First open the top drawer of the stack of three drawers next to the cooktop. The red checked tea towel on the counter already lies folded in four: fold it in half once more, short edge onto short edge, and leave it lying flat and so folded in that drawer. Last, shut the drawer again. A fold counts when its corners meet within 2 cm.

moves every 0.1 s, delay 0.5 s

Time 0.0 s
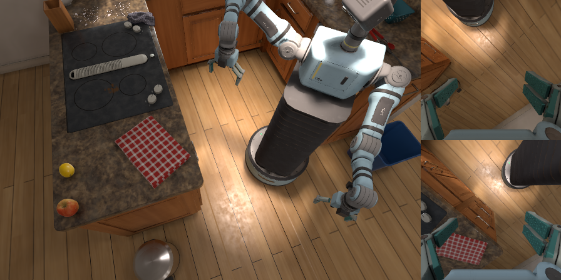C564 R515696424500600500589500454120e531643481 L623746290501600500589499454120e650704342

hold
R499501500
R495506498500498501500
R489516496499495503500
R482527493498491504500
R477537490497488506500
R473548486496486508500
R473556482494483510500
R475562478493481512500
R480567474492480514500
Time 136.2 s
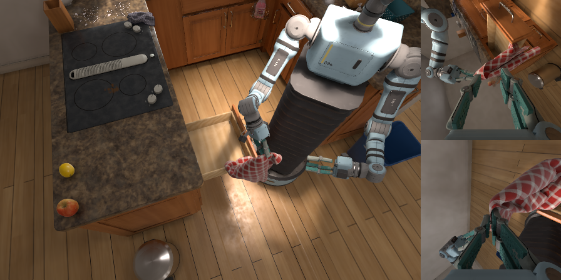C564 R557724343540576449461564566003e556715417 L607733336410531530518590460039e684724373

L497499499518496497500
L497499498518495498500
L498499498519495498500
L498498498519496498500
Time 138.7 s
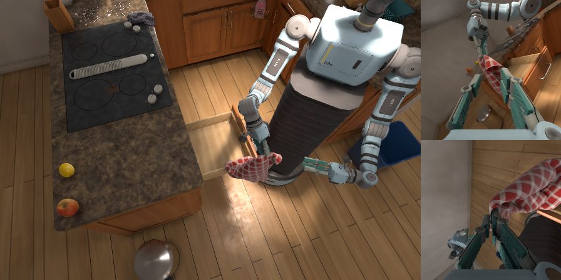C564 R557724343540576449461564566003e556715417 L602732332405507531529555578039e680723370

L497500502518499496500
L496500502518499496500
L496500502518499495500
L496499502518499495500
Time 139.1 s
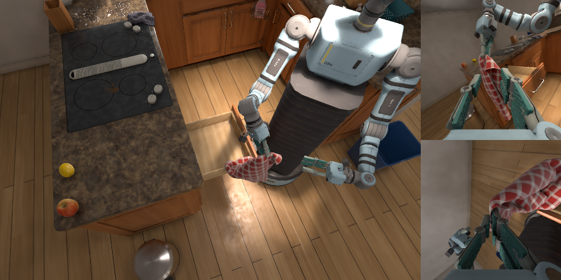C564 R557724343540576450461564566003e556715417 L601732332405504532531531590039e679723370

L496499502518499496500
L495499503517500496500
L495500503517500495500
L494500503518500494500
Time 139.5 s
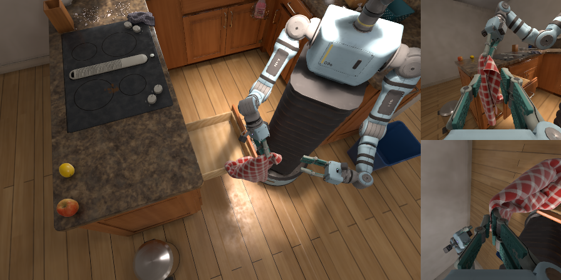C564 R557724343540576450461564566003e556715417 L600732333405501531531503595039e677723371

L494500503518500494500
L493499504518500495500
L493500504517500495500
L493500505517500494500
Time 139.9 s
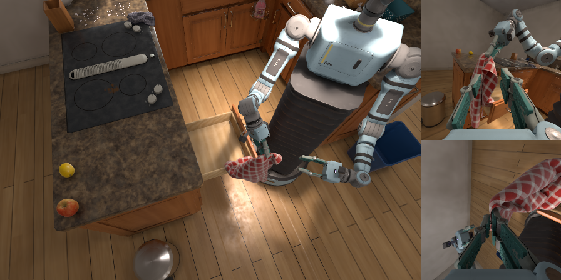C564 R557724343540576450461564566003e556715417 L598732334405500530530476593039e676724372

L493500505518500494500
L493500504517500495500
L493500504517500495500
L493500504518500494500
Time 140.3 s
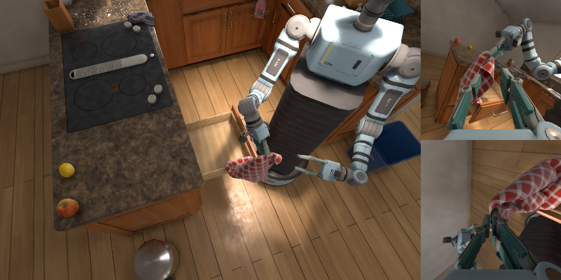C564 R557724343540576450461564566003e556715417 L595732335405499530527450582039e674724373

L494500504517500494500
L494500504515500495500
L495500504513500496500
L497500502508500498500
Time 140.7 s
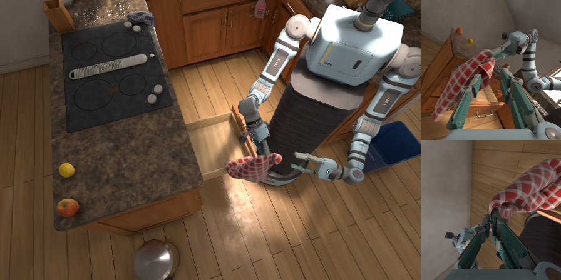C564 R557724343540576450461564566003e556715416 L592732337405499530522429567039e672724374

hold
hold
hold
L492501501500501500500
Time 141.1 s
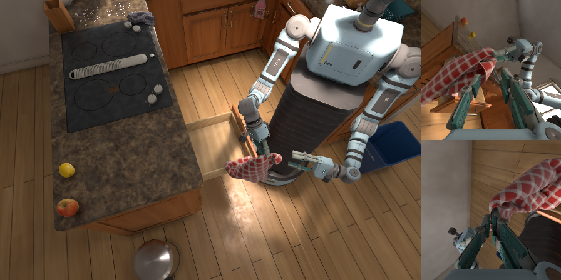C564 R557724343540576450461564566003e556715416 L589732338405499530515413546039e670725376

L485502503500502500500
L483502503499503500500
L484501504
L486500504500502499500
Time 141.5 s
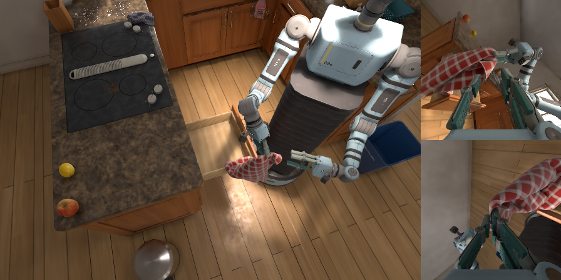C564 R557724343540576450461564566003e556715417 L588732339405499530514409540039e669725376

L487500504
L488499504500501500500
L488498504500501500500
L489498502
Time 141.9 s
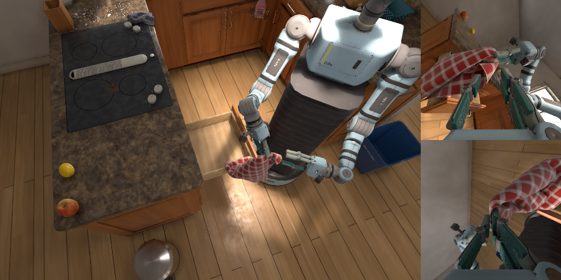C564 R557724343540576449461564566003e556715416 L582733340406498533516410540039e665723374

L490497499499501499500
L493496496
L496496494500500500500
L499498496
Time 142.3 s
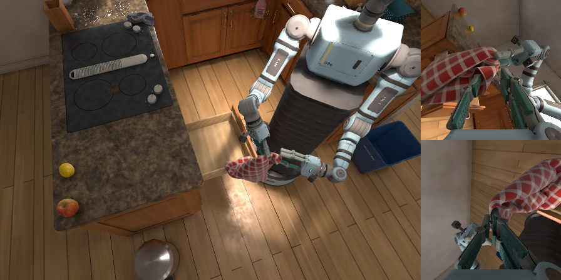C564 R557724343540576449461564566003e556715416 L576733342406498535516409539039e660721373

hold
hold
hold
hold
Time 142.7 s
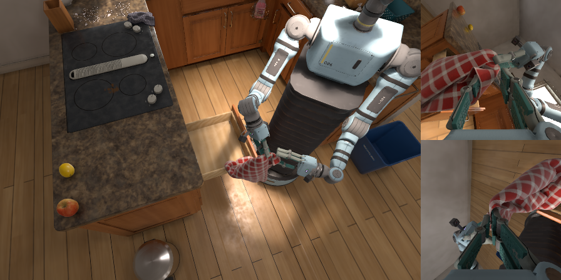C564 R557724343540576449461564566003e556715416 L572731341407499537516410539039e657719372

hold
L499501498500500500480
L498502497
L497503496
L497503496
hold
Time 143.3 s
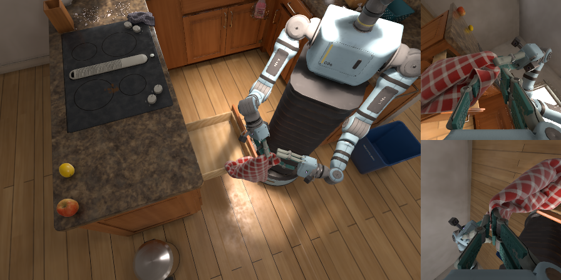C564 R557724343540576449461564566003e556715417 L572731340407499536516409539039e656718371

hold
hold
L501499501500500500490
hold
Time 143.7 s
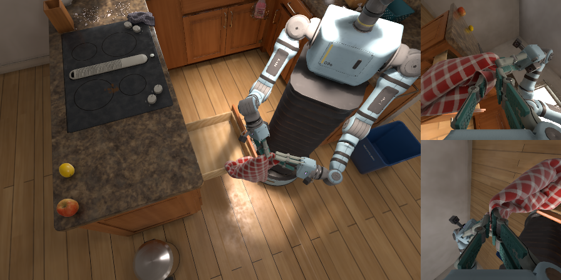C564 R557724343540576449461564566003e556715417 L571732339407499536517409539019e655717369

L500500500
hold
L500500500500500500497
hold
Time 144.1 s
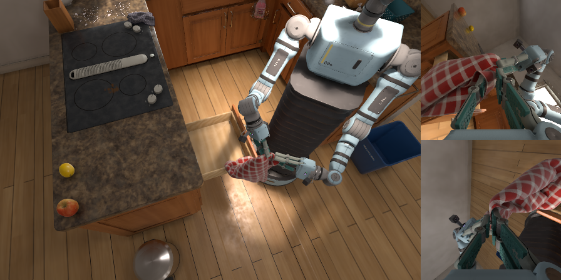C564 R557724343540576450461564566003e556715417 L571732339407499536516409539019e655716368

L500500500500500500506
hold
hold
hold
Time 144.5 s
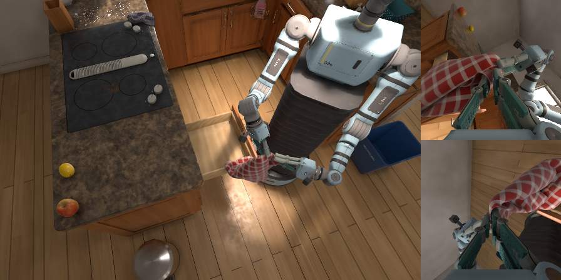C564 R557724343540576450461564566003e556715417 L571732339407499536516409539007e655716368

L500500500500500500497
hold
hold
L501499501500500500507
